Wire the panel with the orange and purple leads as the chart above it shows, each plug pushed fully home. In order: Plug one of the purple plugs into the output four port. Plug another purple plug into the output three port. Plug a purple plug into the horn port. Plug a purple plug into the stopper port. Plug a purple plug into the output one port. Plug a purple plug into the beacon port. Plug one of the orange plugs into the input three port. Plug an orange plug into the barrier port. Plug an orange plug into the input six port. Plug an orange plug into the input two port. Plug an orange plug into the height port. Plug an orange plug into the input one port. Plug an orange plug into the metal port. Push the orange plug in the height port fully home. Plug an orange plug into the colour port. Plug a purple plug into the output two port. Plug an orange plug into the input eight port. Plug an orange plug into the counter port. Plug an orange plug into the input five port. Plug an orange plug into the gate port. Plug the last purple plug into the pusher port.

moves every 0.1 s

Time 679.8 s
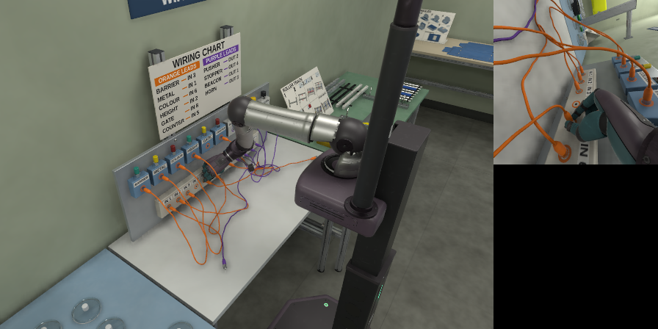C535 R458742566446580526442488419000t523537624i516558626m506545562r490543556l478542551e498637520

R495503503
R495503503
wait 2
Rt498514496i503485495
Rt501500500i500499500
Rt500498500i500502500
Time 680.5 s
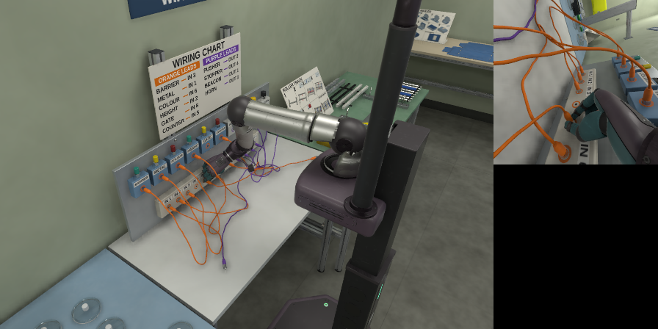C535 R458742566445579527442488419002t523535625i517558626m506545562r490543556l478542551e498636519

Rt500497500i499504500
Rt497493499i498510499m500500502r500499502l500499501
Rt494493499i498510499m500497504r500498506l501497503
Rt493495499i498510499m500500505r500499505l501498505
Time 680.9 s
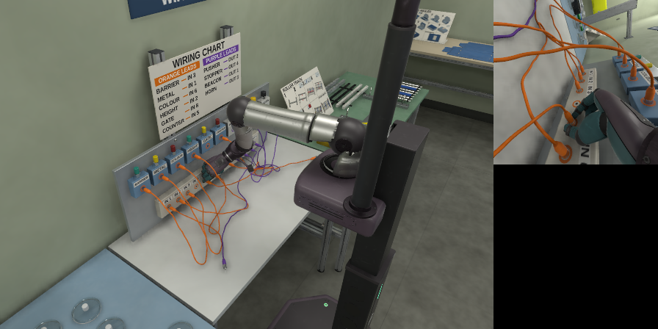C535 R458743566446580527442488419009t520529624i516561624m506544564r490541558l478540552e498637520

Rt495499500i498509500m500498505r500499504
Ri498507501m500500507r500500503l500500502
Rt498506499i500499500m500500506r500500506l500500504
R499499499500501500500t499515496i502488498m500501501r500500502l500500502
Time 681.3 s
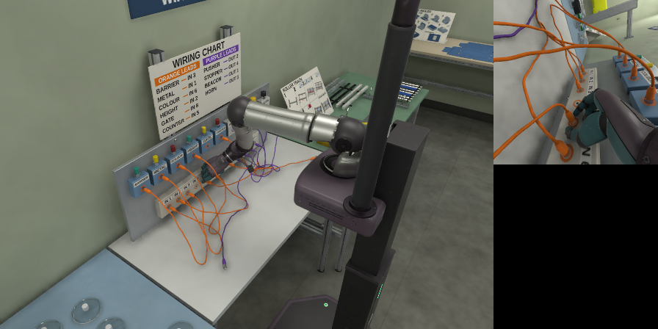C535 R458743566445579527442488419012t517528624i515567624m506543572r490540562l478539556e498637520

R503499495499502501500t500523492i503479493m500500497r500501498l500501499
R506500492t501520493i503480493r500500497l501501497
R510501489499502501500t501510497i501491497m500500497r500500497
R511501488499502500500t502506499i501496500m500500497r500500497l501501498
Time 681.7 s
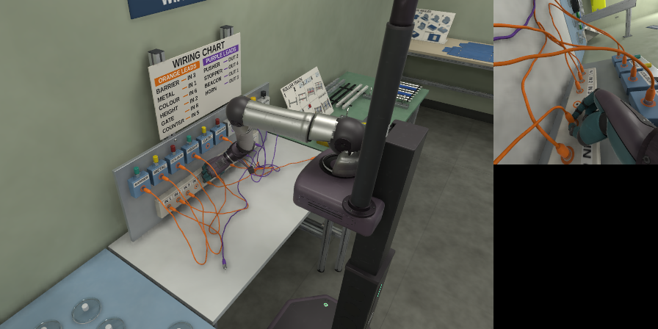C535 R458743565445579528441487421000t513535623i516558623m507543569r490540561l479540555e498636519

R509501490499501500500t504504499i500501501m500500497l500500498
R505501494t505500500i500504501m500500497r500501497l500500498
Rt505499500i499505501l500501498
Rt502498501m500501499r499502500l500501500
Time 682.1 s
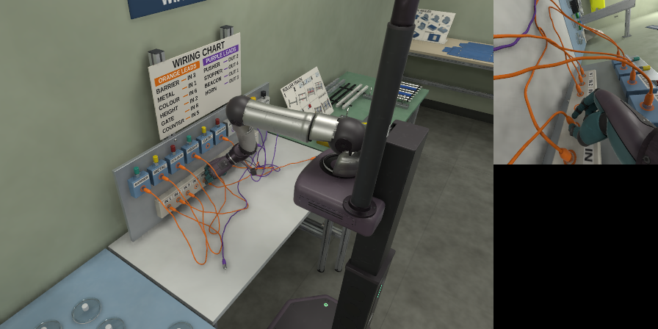C535 R461743563445579528440486421003t514534623i516561624m507543565r491541557l479541553e498636519

Rt502493502i499504502m500500509r500499509l500498507
Rt501493502i499503501r500499509l501498507
Rt501494501
Rt500505500i500495500l500500502
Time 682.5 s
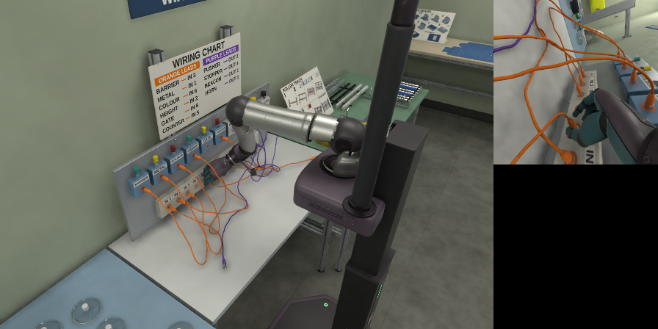C535 R460744563445579528440486421013t516527625i515565625m507543574r490540566l479539559e498636519

Rt500507500
Ri501494500
Rt500501500i501494500
Ri501494500
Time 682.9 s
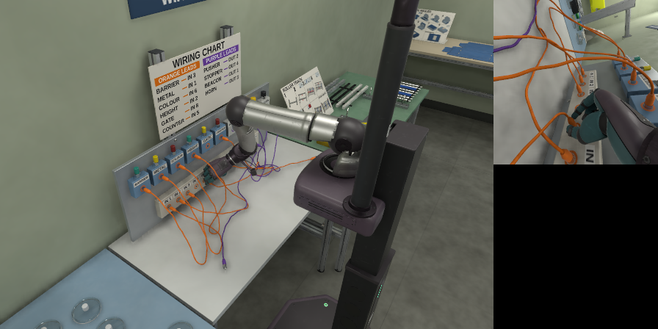C535 R461744563445579528440486421005t515531625i516559626m507543574r490540566l479539560e498636519

Ri501494500
Rt500513497i501492497m500500499r500500499l500500499
Rt502524492i503484492m500500497r500500497l500500497
Rt503531488i504477488l501500497
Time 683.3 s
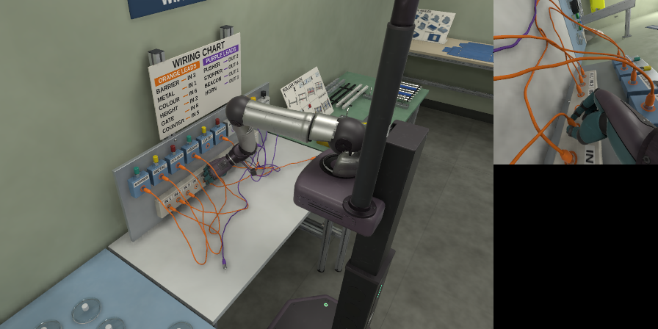C535 R461744563445579528440486421003t515532625i516556626m507543573r490540565l479539559e498636519

Rm500500497r500500497
Rm500500497r500500497l501501497
Rt503527489m500500497
Rm500500497r500500497
Rm500500497r500500497l500500498
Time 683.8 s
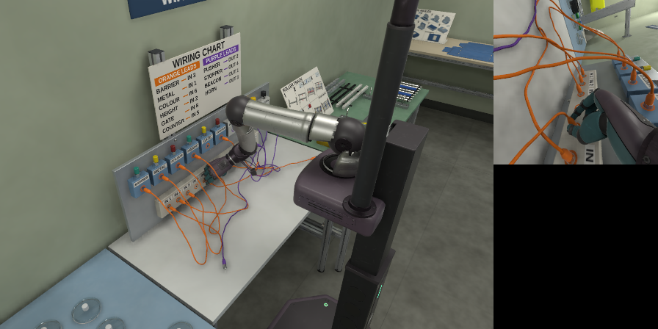C535 R461744563445579528440486421002t515533625i517556625m507544568r491540560l479540555e498636519

hold
R501499499499500499500m500500497r500501497l500500498
R501497500497499496500
R501496501496499495500
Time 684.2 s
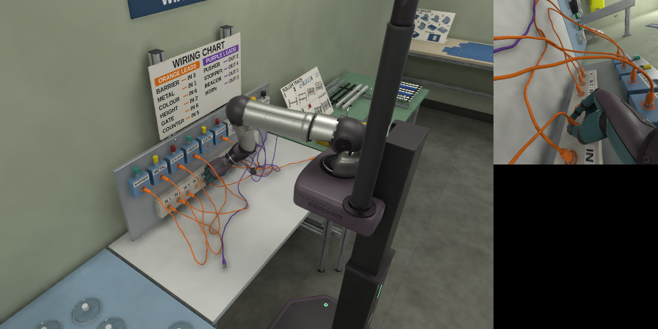C535 R461743563447581526440486421002t515533625i517556625m507544565r491541557l479540552e498636519

R500495503m500501498r499501499l500501499
R499497504
R498498505
R497500505t503527489r500501499l500501499
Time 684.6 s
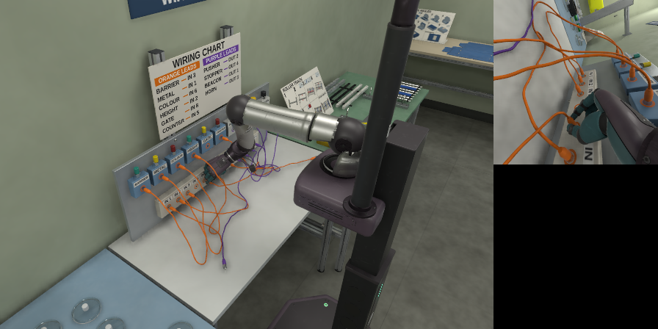C535 R461743564449583524440486421002t516533624i517556625m507545563r490542557l478541552e498635519

R495501504
R494500504
R494499505
R494498505
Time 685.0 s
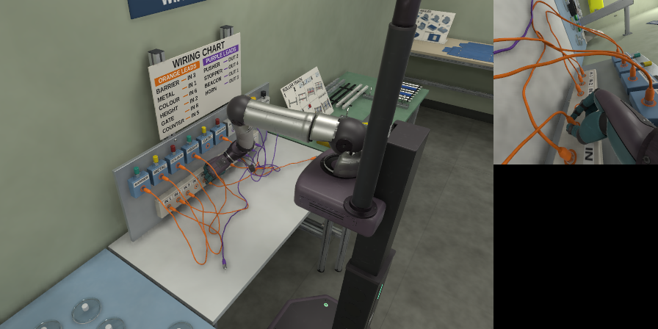C535 R460743564450583524440486421002t517533624i518557625m507545563r490543556l478542551e498636519

R494499506501500501500
hold
hold
R496500504
R499500502
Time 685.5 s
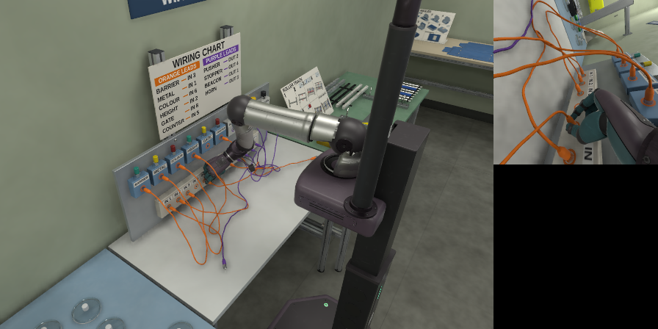C535 R460743564449583524440486421002t518534624i518557625m507545563r490543556l478542551e498636519

R500500501
hold
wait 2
R498498504
R498497505500500500500
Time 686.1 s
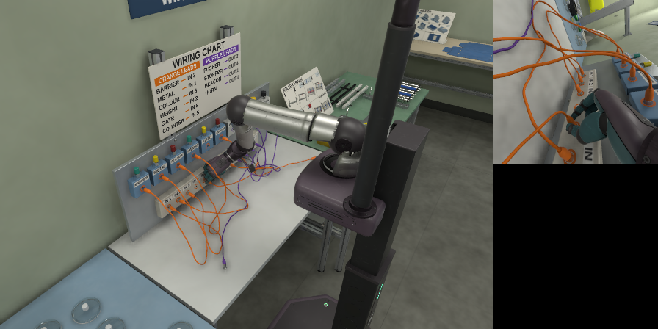C535 R460743564449583524440486421002t518534624i517557625m507545563r490543556l478542551e498635519

R497497506
R496499507
R494499507
R493499506
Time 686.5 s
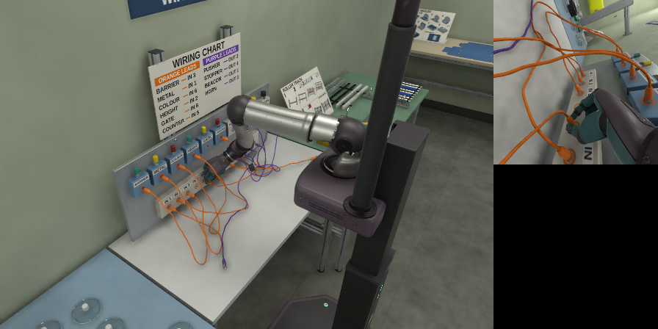C535 R460743564450583523440486421002t519534624i518557625m507545563r490543556l478542551e498636520

R492498507
R493498508
hold
R494500508
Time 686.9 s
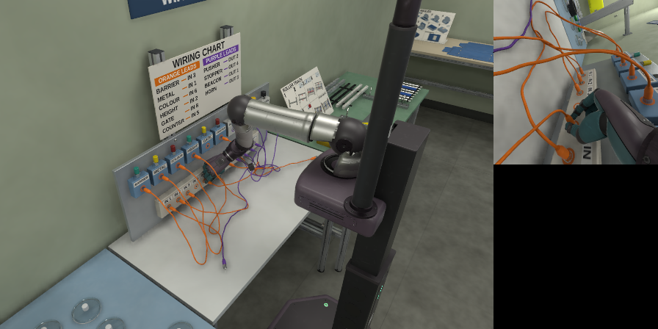C535 R459742564450583523440486421002t521534624i518557625m507545563r490543556l478542551e498636520

R494500507
R494500506
R496500504
R498500502
R499500502
